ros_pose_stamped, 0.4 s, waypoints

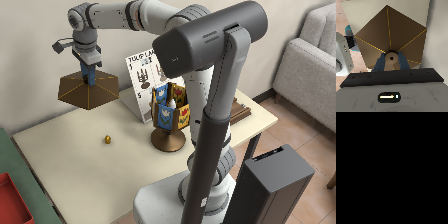R 496 222 1110, 1 0 -100, 99 17 1, 34. Base. Camera -428 477 1826, 63 -40 -67, -47 -88 8
pose: {position: {x: 0.4963, y: 0.2218, z: 1.1095}, orientation: {x: 0.645, y: 0.764, z: 0.003, w: 0.002}}
gripper: {position: 0.0336}
base: {forward: 0.0000, left: 0.0000, turn_left: 0.000}

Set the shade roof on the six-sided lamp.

pose: {position: {x: 0.4628, y: 0.0687, z: 1.1249}, orientation: {x: 0.642, y: 0.767, z: -0.001, w: 0.002}}
gripper: {position: 0.0000}
base: {forward: 0.0000, left: 0.0000, turn_left: -0.001}
